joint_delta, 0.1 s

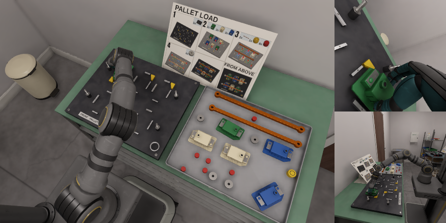R joints 11 56 48 74 -12 35 -74, 582 256 65, 29 -2 -96, 4 100 -1, 41, tips 13 7 105, 20 60 106, 6 61 105. Torso joints 543. Base. Camera 164 -274 869, 36 26 -90, 47 -88 -7

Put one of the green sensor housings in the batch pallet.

R502507501503502504496485t500518498i499489498m500493498 B500500500
